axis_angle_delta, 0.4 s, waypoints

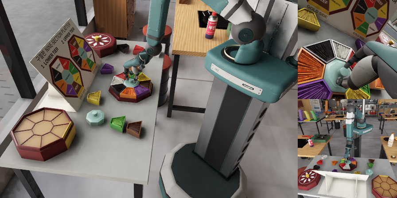R 243 -435 56, 4 3 -100, 29 -96 -2, 16, tips 16 25 125, 15 69 126, 7 44 72. Base. Camera 851 331 793, -52 -54 -67, -74 67 3

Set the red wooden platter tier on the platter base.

position: 0.2 0.0 1.8; rotation: 0.90 -0.22 0.38 0.2; gripper: 1.6; thumb: 0.0 0.0 0.0; index: 0.0 0.0 0.0; middle: 0.0 0.0 0.2
base: 0.1 0.0 0.0
